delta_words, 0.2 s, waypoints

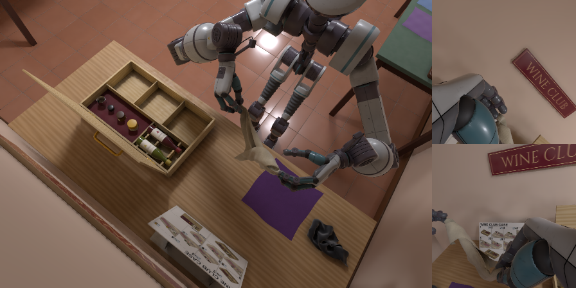R 152 882 533, 51 76 -39, -60 0 -80, 0, tips 21 50 153, 30 64 155, 6 61 152. L 297 844 305, -94 18 30, 30 0 95, 59, tips 21 -18 153, 30 -97 154, 6 -98 154. Base. Camera 2197, 7 91 40, 100 -8 0

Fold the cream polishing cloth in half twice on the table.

R down 1 away 1 tipaway 0t506537482i499472487m501491495 L up 7 near 3 ccw 1 open 1t500500500i500500500m500500500 B500500500
